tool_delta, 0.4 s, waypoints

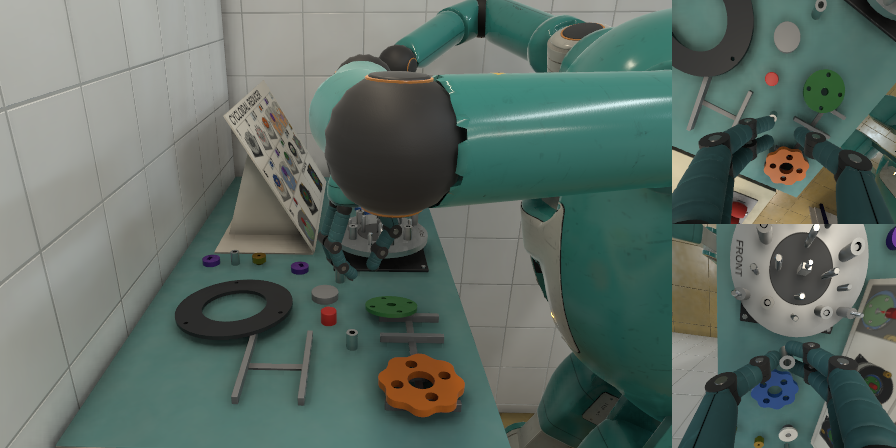R 96 351 1019, -7 100 -1, -98 -7 -18, 5, tips 0 -12 145, 12 10 147, -12 11 146. L 32 332 642, 0 100 0, 91 0 42, 21, tips 0 20 146, 12 -18 147, -12 -19 147. Base. Camera 452, 0 39 92, 100 0 0

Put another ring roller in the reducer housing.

R534516508500500500495t500507497i500494498m500495498 L500500500t500500500i500500500m500500500 B500500500
